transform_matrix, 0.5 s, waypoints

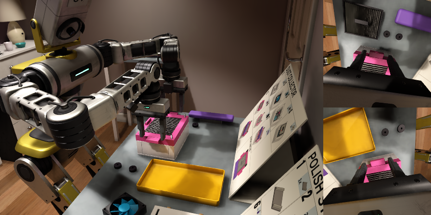R 383 -50 903, 0 0 -100, -100 -1 0, 61. L 380 153 903, 0 0 -100, 100 1 0, 61. Base. Camera 710 -734 1351, -35 83 -43, 93 36 -6
right matrix: 0.012 -1.000 -0.001 0.383 -1.000 -0.012 -0.002 -0.050 0.002 0.001 -1.000 0.903; gripper: 0.061
left matrix: -0.011 1.000 0.000 0.380 1.000 0.011 0.002 0.153 0.002 0.000 -1.000 0.903; gripper: 0.061
base: 0.000 0.000 0.000

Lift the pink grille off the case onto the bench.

right matrix: 0.013 -1.000 -0.001 0.383 -1.000 -0.013 -0.002 -0.048 0.002 0.001 -1.000 0.882; gripper: 0.053
left matrix: -0.011 1.000 0.000 0.380 1.000 0.011 0.002 0.152 0.002 0.000 -1.000 0.882; gripper: 0.052
